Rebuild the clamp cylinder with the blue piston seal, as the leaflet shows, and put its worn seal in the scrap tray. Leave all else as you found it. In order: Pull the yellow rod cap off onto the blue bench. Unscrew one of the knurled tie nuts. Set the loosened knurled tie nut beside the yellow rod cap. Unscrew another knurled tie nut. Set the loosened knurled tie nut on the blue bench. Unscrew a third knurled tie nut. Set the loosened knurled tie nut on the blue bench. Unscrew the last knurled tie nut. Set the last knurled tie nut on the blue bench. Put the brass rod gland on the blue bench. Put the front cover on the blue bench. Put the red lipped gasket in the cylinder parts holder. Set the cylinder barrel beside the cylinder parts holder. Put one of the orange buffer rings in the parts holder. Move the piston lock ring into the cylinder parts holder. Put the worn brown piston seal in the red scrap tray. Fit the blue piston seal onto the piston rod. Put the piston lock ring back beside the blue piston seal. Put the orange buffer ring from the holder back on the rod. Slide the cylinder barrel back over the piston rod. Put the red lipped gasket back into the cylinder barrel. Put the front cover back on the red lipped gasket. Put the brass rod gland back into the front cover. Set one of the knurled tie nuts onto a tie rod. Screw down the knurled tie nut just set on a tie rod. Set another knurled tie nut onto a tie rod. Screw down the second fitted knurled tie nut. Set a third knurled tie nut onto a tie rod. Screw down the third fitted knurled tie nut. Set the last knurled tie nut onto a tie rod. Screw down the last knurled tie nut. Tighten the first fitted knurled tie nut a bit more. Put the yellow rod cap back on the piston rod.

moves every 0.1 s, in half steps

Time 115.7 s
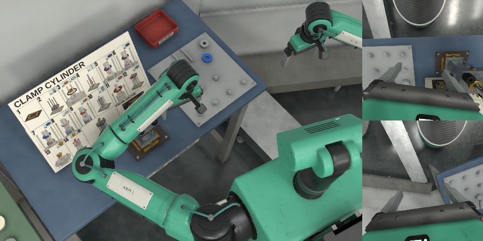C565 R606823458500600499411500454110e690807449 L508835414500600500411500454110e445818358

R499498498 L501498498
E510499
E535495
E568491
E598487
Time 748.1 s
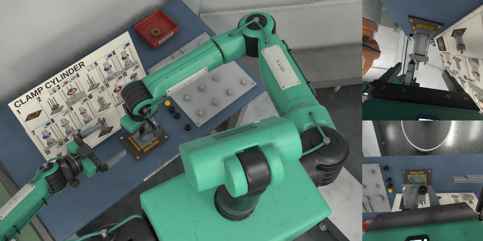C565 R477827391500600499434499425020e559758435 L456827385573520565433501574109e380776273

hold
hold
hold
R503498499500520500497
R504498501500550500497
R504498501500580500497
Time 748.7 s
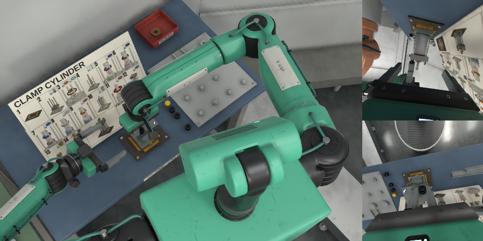C565 R477827391500600499418499443020e559759434 L456827385573520565433501574109e380776273

R504498499500600500500
R504498499500610500500
R503498499500614500500
R503496499500616500500
R503496499499616502500
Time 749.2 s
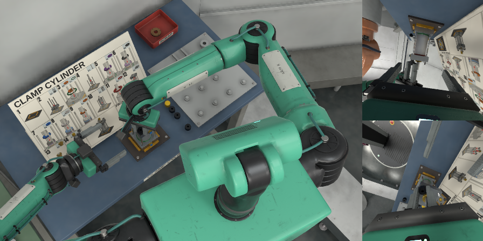C565 R477827391500600499408500540020e560765433 L456827385573520565433501574109e380776273

R503496499501612503500
R503496499500608500507
R503496499500580500500
R503496499500536500500
R503500499500508500500
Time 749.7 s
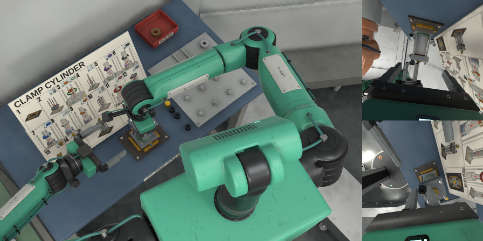C565 R477826392499600500453500588027e561771432 L456827385573520565433501574109e380776273

hold
R503500499500480500500
R503498499500450500500
R503498499502420501500
R502498501502400501500
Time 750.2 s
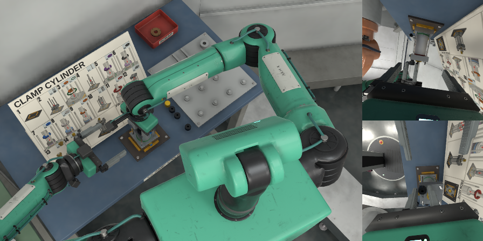C565 R477827391499600500421499561027e561768433 L456827385573520565433501574109e380776273

R503498499500390500500
R503498499500386500500
R503498499500386500500
R503498499500386500500
R503498499500388500500
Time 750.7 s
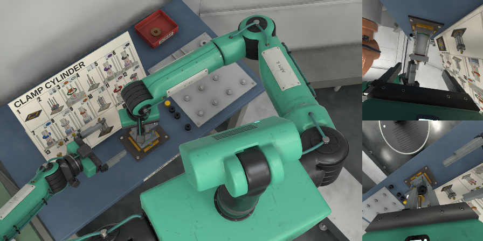C565 R477827391499600500407499463027e559761434 L456827385573520565433501574109e380776273

R503498499500392500500
R503498499500420500500
R504498499500462500500
hold
R503498499500500500490
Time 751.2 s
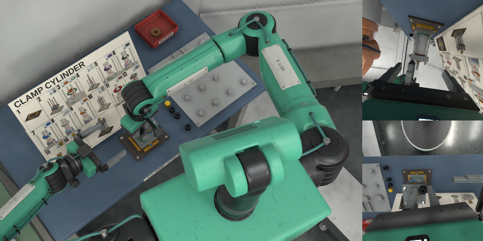C565 R477826391500600499434499425027e559758435 L456827385573520565433501574109e380776273

hold
R503500499500502500500
R502498501500520500500
R502498501500550500500
R502498501500580500500
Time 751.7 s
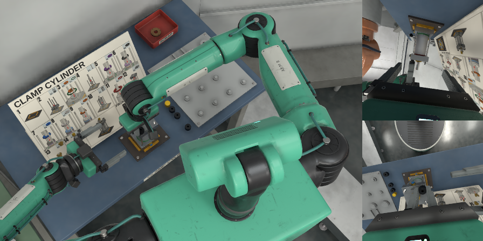C565 R477826391500600499418500443020e559759434 L456827385573520565433501574109e380776273

R502498501500600500500
R502498501500610500500
R502498501500614500500
R504498499501616503500
R504500499501616503500
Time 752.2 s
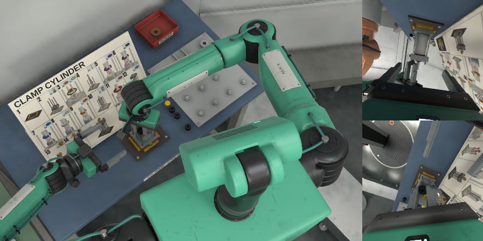C565 R477826391499600500408499540020e560765434 L456827385573520565433501574109e380776273

R504500499500612500500e507536492
R504500501500608500500
R502500501500580500500
R502500501500538500500
hold
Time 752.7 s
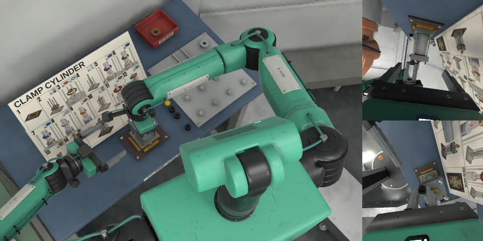C565 R477826392499600500453500588020e561771432 L456827385573520565433501574109e380776273

hold
R502500501502498501515
R502500501502498501507
R503498499500492500500
R505498497500466500500
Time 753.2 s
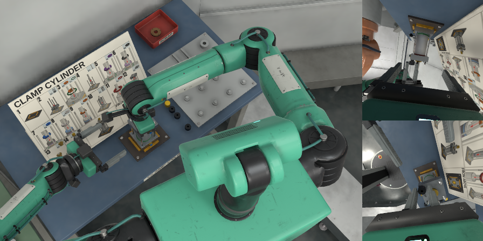C565 R477827392499600500449499586027e561771432 L456827385573520565433501574109e380776273

R505498497500434500500
R503498499500408500500
R502498501500394500500
R503498499500386500500
R504498499500384500500
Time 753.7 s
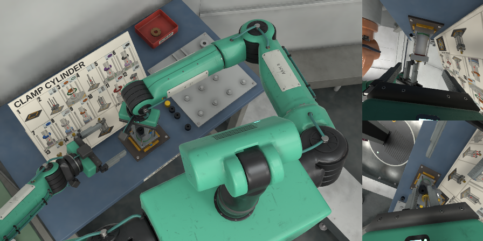C565 R477827392499600500401499514027e560765434 L456827385573520565433501574109e380776273

R503498499500386500500
R503498499500388500500
R501498496500390500500
R501498498500402500500
R503498499500442500500
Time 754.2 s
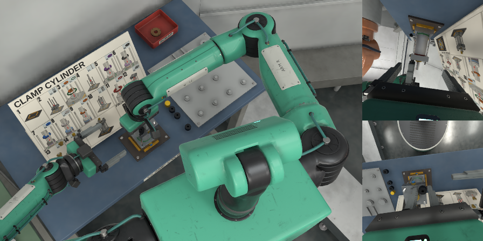C565 R477827391500600499431500428027e559758435 L456827385573520565433501574109e380776273

R503498499500480500500
hold
R503498499500500500490
hold
hold
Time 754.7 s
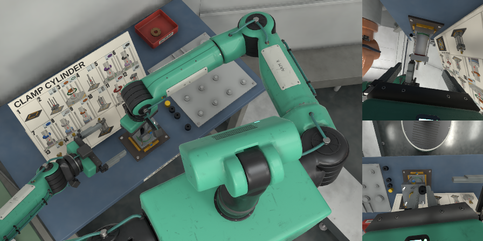C565 R477827391500600499433500425020e559758435 L456827385573520565433501574109e380776273

hold
R504498501500508500500
R502498501500534500500
R502498501500564500500
R503498499500592500500
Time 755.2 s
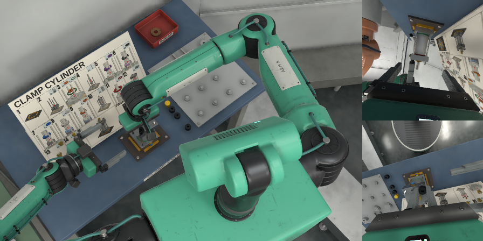C565 R477827391500600499413500450020e559759434 L456827385573520565433501574109e380776273

R503498499500608500500
R504498499500614500500
R504498499499614502500
R504498499500614500500
R504498499500614500500
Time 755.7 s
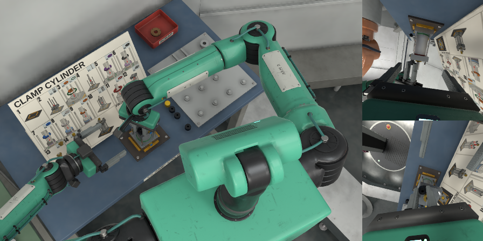C565 R477827391499600499413500549020e561766433 L456827385573520565433501574109e380776273

R504500499500610500500
R504500499500598500507
R504500501500558500500
R503500499500520500500
hold
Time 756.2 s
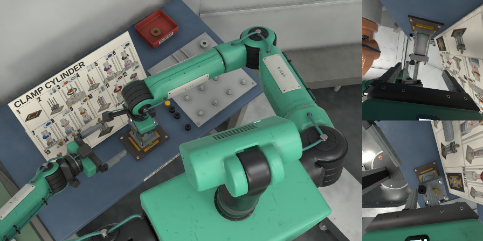C565 R477827392499600500453500588027e561771432 L456827385573521565433501574109e380776273

R503498499502492501500
R503498499502466501500
R503498499500436500500
R503496499500408500500
R502496501500392500500
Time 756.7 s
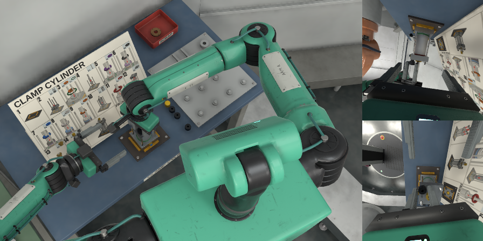C565 R477827392499600500415499553027e561767433 L456827385573520565433501574109e380776273

R503498499500386500500
R503498499500386500500
R503498499500386500500
R503498499500386500500
R503498499500390500500
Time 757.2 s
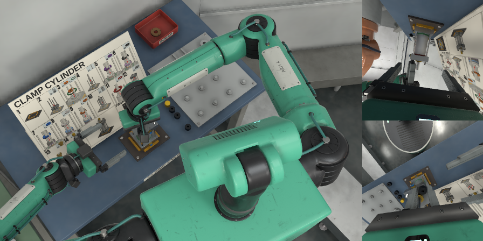C565 R477827391500600499412499453027e559760434 L456827385573520565433501574109e380776273

R503498499500404500500
R503498499500442500500
R503498499500478500500
hold
R503498499500500500491
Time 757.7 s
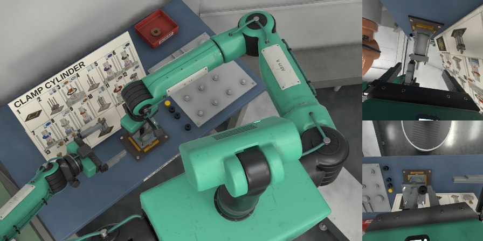C565 R477827391500600499434499425027e559757435 L456827385573520565433501574109e380776273

hold
hold
hold
R504498501500508500500
R504498501500536500496
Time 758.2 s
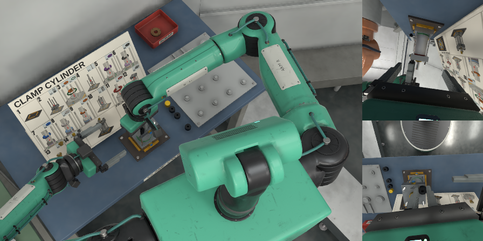C565 R477827391500600499430499428020e559758435 L456827385573520565433501574109e380776273

R504498499500566500500
R504498499500592500500
R503498499500606500500
R503498499500612500500
R502498501500614500500
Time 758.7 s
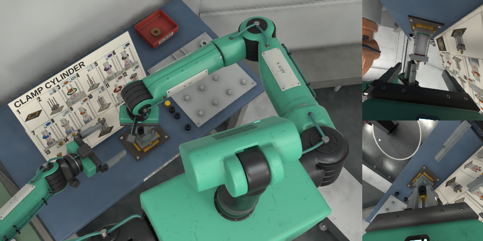C565 R477827391500600499400500510020e560762434 L456827385573520565433501574109e380776273

R502498501500614500500
R502500501502614501500
R503500499502612501500
R503498499499598502500e507534492
R503498499499558502500
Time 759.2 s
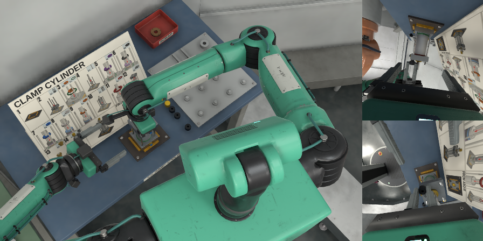C565 R477827391499600500450500587020e561770432 L456827385573520565433501574109e380776273

hold
hold
R502498501500500500515
R502498501500500500507
hold
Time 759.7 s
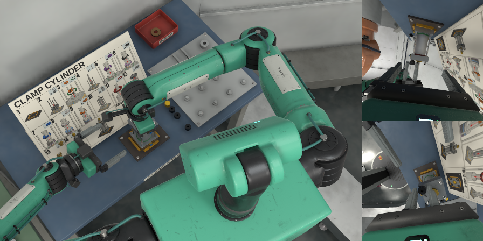C565 R477827392499600500453500588027e561771432 L456827385573520565433501574109e380776273

R503498497500480500500
R503498497500450500500
R503498499502420501500
R502498501502400501500
R504498501500390500500
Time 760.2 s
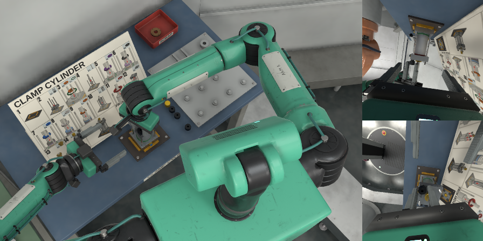C565 R477827391499600500410499544027e560767433 L456827385573520565433501574109e380776273

R504500499500386500500
R504498499500386500500
R503496499500386500500
R503496499500388500500
R503498499500392500500
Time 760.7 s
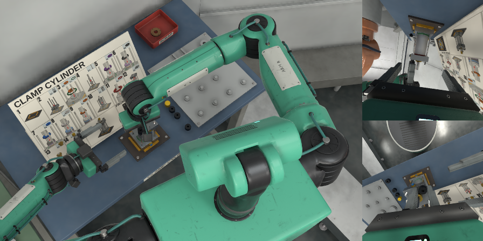C565 R477826391500600499416499445027e559760434 L456827385573520565433501574109e380776273

R503498499500420500500
R503498497500462500500
hold
R503498499500500500490
hold
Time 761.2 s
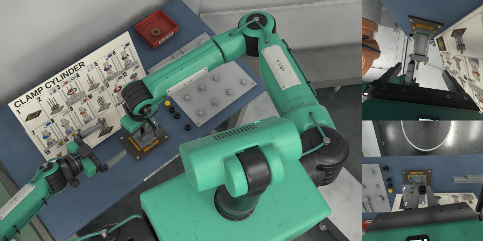C565 R477826391500600499434499425020e559758435 L456827385573520565433501574109e380776273

hold
R504498501500520500500
R502498501500550500500
R502498501500580500500
R504498501500602500500
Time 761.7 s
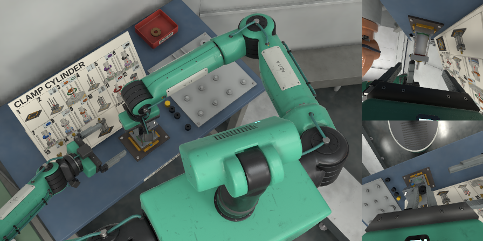C565 R477826391500600499409499459020e559760434 L456827385573520565433501574109e380776273

R504498499500612500500
R504498499502614501500
R503498499502614501500
R504498501500614500500
R504498501499612502500
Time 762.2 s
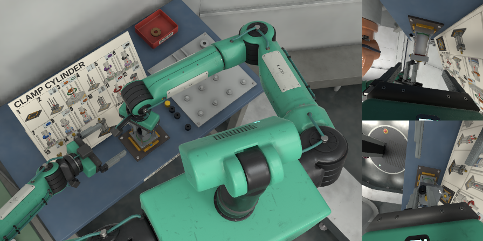C565 R477826391499600500418500558020e560766433 L456827385573520565433501574109e380776273

R504498499500608500507
R503498499500580500500
R503498499500538500500
R503500499500490500500
R503500499500450500500
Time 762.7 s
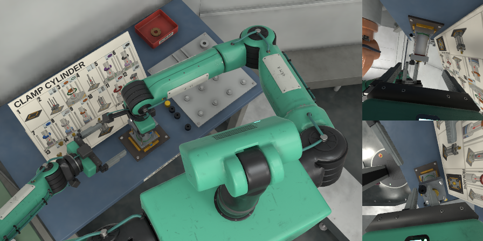C565 R477827392499600500445500583027e561770432 L456827385573520565433501574109e380776273

R503498499502420501500
R503498499502400501500
R503498497500388500500
R503498499500386500500
R503498499500386500500
